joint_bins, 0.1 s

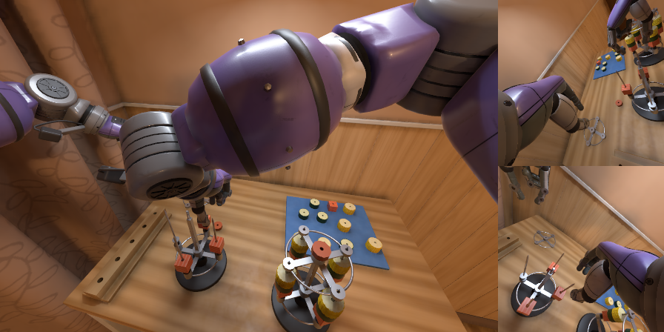R joints 130 4 -105 114 78 -87 122, 376 79 241, 0 0 -100, 98 -21 0, 41, tips 15 19 124, 24 75 125, 6 75 125, -10 40 66. L joints -55 120 64 81 139 -56 -64, 524 261 262, 13 -10 -99, -36 92 -14, 10, tips 15 -29 124, 15 -65 125, 7 -43 74, -10 -40 66. Torso joints 520. Base. Camera 115 0 533, 82 0 -57, 0 -100 0

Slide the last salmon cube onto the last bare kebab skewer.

129 137 128 129 127 129 120 108 128 128 128 128 128 128 128 128 128 128 128 128 128 128 128 128 128 128 128 26 128 128 128 128 128 128 128 128 128 128 128 128 128 128 128 128
